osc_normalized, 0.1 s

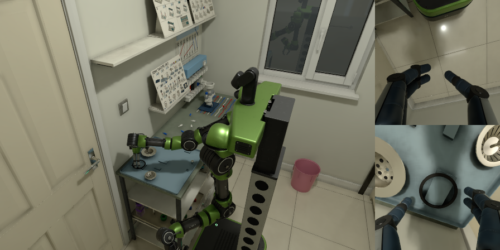R 705 18 832, 0 0 -100, -50 87 0, 102, tips 0 -60 146, 12 59 147, -12 59 147. L 160 479 675, 0 0 -100, -94 35 0, 26, tips 0 22 146, 12 -21 146, -12 -21 146. Base. Camera -165 1012 1980, 37 -74 -56, -90 -44 0

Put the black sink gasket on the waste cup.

[0.003, -0.001, -0.044, 0.000, 0.000, 0.000, -0.63, 0.000, 0.000, 0.000, 0.000, 0.000, 0.000, 0.000, 0.000, 0.000, 0.000, 0.000, 0.000, 0.000, 0.000, 0.000, 0.59, 0.000, 0.000, 0.000, 0.000, 0.000, 0.000, 0.000, 0.000, 0.000, 0.000, 0.000, 0.000]
